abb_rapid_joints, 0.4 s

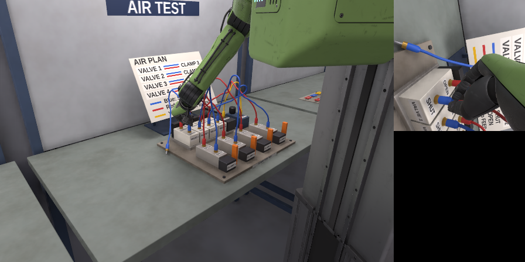R joints -54 65 96 -66 78, 123 -626 968, -51 -44 -74, 69 -72 -5, 0, tips 20 39 124, 21 55 124, 6 33 91, -11 41 110. Torso joints 922. Base. Camera 300 370 1361, -19 -90 -39, -98 20 0
MoveAbsJ [-53.6,65.1,96.4,-65.7,77.9], vmax, fine, tool0;
g_MoveTo 0.0;
Set_thumb [20.2,38.5,124.3];
Set_index [20.7,55.0,123.9];
Set_middle [5.5,33.4,91.4];
Set_ring [-11.1,41.0,109.7];
Set_torso [921.7];
Set_base [0.0,0.0,0.0];

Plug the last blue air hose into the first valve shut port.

MoveAbsJ [-52.5,64.1,95.3,-64.6,76.5], vmax, fine, tool0;
g_MoveTo 0.3;
Set_thumb [28.4,56.2,117.3];
Set_index [20.2,40.3,117.4];
Set_middle [5.6,33.2,91.3];
Set_ring [-10.7,40.4,109.1];
Set_torso [917.9];
